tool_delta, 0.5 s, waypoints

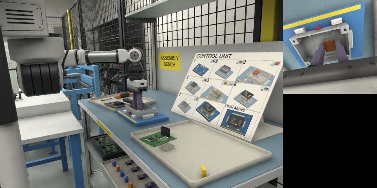R -27 248 946, 0 100 0, -44 0 90, 29. Base. Camera 1145, -1 20 98, 100 5 0

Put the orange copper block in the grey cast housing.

R499501509500500499492 B499500500
